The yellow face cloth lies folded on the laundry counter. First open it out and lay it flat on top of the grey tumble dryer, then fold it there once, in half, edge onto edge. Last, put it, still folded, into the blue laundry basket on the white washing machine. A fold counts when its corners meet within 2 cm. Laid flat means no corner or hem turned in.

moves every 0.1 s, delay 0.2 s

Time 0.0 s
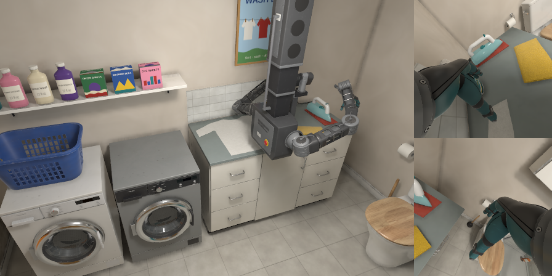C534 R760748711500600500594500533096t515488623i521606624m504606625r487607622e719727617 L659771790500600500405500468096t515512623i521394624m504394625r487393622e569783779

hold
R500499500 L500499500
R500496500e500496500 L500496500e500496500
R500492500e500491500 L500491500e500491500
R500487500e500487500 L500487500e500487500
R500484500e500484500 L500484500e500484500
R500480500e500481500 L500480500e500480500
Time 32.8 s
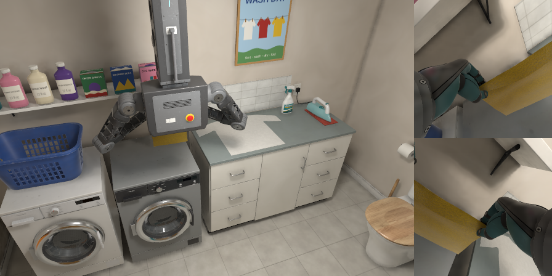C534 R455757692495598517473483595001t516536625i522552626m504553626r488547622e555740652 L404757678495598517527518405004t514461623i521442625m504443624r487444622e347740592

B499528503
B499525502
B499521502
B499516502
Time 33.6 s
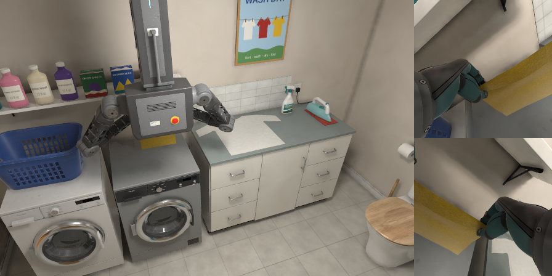C534 R435757686495598516471483594001t516536625i522552626m504553626r488547622e534740646 L385757671495598517528517406004t514461623i521442625m504443624r487444622e327740583

hold
hold
hold
hold
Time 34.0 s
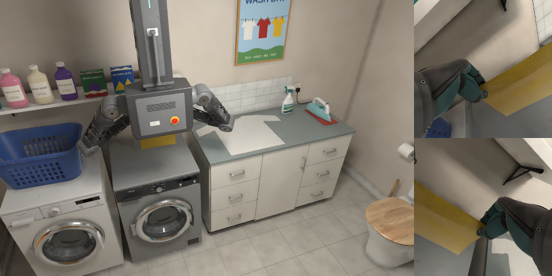C534 R435757686495598517471483594001t516536625i522552626m504553626r488547622e533740646 L385757671495598517528517406004t514461623i521442625m504443624r487444622e326740583

hold
hold
hold
hold
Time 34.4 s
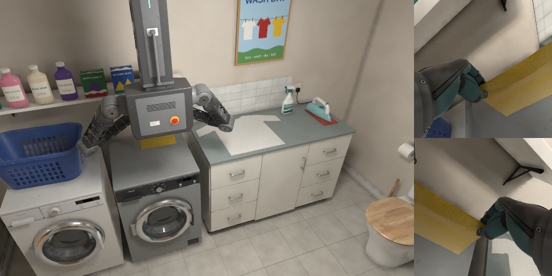C534 R435757686495598517471483594001t516536625i522552626m504553626r488547622e533740646 L385757671495598517528517406004t514461623i521442625m504443624r487444622e326740583

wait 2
R496507507 L496507506
R492516516501499500500 L492516514501499500500
R486525526502498500500 L486526522502498501500
R484532530502498501500 L484532526502498501500
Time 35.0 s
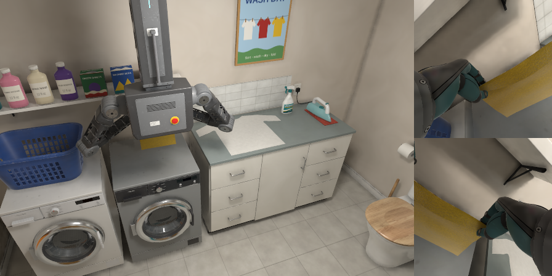C534 R434760689495598517471482594001t516536625i522552626m504553626r488547622e532740647 L383760673494598517529518406004t514461623i521442625m504443624r487444622e326740583

R485537524501498501500 L486536521501498500500
R491539513 L491538511
R499540496498499500500e502502493 L499541494499499499500e501501489
R505540482497500499500e507501488 L504541481497500499500
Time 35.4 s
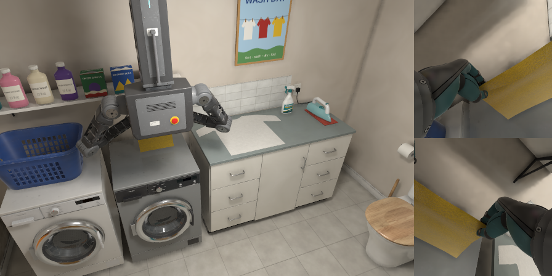C534 R428774698494598518469481593001t516536625i522552626m504553626r488547622e528742647 L378774682494598518531519407004t514461623i521442625m504443624r487444622e327740582

R509538474496500499500 L508537473496500499500
R509535471496500499500 L509534471496500499500
R510530472497500499500 L510530471497500498500
R510528471497500499500 L509528471496500498500
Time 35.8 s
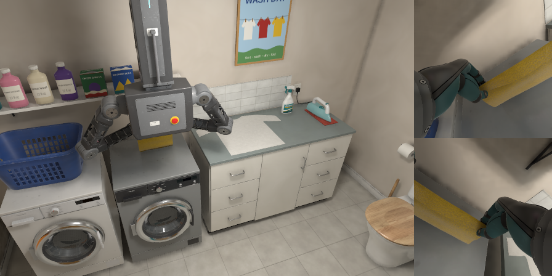C534 R431790689495599513468486594001t516536625i522552626m504553626r488547622e532743641 L381790672495599513532514406004t514461623i521442625m504443624r487444622e328741575

R510527471496500499500 L510527471496500499500
R510527471496500498500 L510527471496500499500
R510527471496500498500e506499489 L510527471496500499500e502500487
R509527471496499499500 L509526471496500499500e502499489
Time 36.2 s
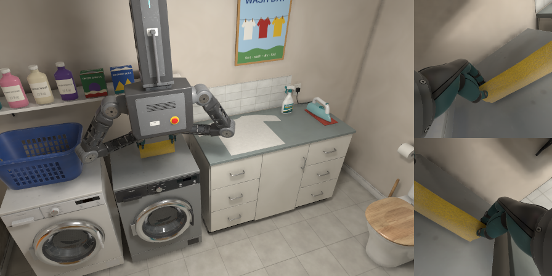C534 R435802677497600508468491594001t516536625i522552626m504552626r488547622e535743634 L385802660497600508532508406004t514461623i521442625m504443624r487444622e330741568

R509523474496500499500 L509523473496500499500e503500489
R509520473495500498500 L508520473495500498500t502489496e503500489
R508516475494500498500 L508516475495500498500e502500490
R508513477494500498500 L508513477495500498500e502499492
